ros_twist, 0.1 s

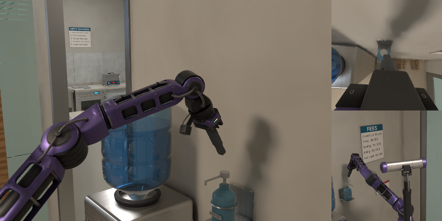R 727 -30 1255, 53 -2 -85, -3 -100 0, 0. Camera 6 -669 1554, 61 77 -18, 78 -62 0

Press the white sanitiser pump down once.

twist: {linear: {x: 0.079, y: 0.029, z: -0.063}, angular: {x: -0.01, y: -0.08, z: 0.00}}
gripper: {position: 0.000}
